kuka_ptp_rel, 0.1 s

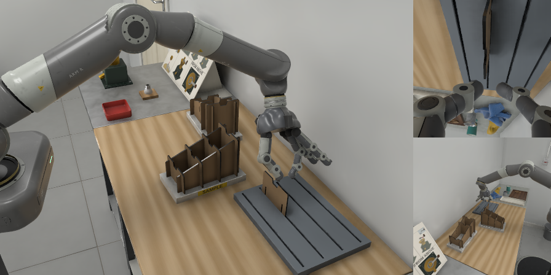R joints -23 61 -14 59 -42 82 -14, 753 58 143, 1 -51 -86, 97 21 -11, 17, tips 0 -10 175, 30 126 155, 0 30 178, -30 126 156. Torso joints 855. Camera 415 -767 825, 13 83 -55, 99 -16 -1

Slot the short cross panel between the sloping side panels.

PTP_REL {A1 0.01, A2 0.05, A3 0.00, A4 -0.08, A5 -0.01, A6 0.05, A7 -0.03}
GRIP(17.7)
SET_thumb({thumb_x 0.0, thumb_y -6.4, thumb_z -0.3})
SET_middle({middle_x 0.0, middle_y -4.4, middle_z 0.4})
